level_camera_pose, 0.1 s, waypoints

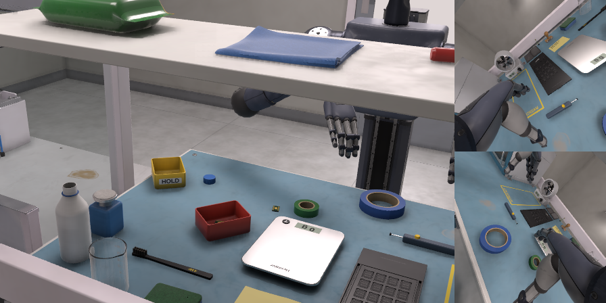R 309 510 1237, 0 100 -2, 10 -2 -99, 96, tips 15 -30 112, 21 124 112, 4 124 114, -13 125 110, -29 119 90. L 502 462 1008, 0 100 0, 46 0 89, 96, tips 15 12 123, 21 -106 124, 4 -106 125, -13 -107 122, -28 -104 102. Camera 656, 1 40 92, 100 -3 0
R577627559500600498510498401096t500500500i500500500m500500500r500500500l500500500 L626616502500600500546500589096t500500500i500500500m500500500r500500500l500500500

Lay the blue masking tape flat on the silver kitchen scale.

R583628555501600497515497401096l500501499
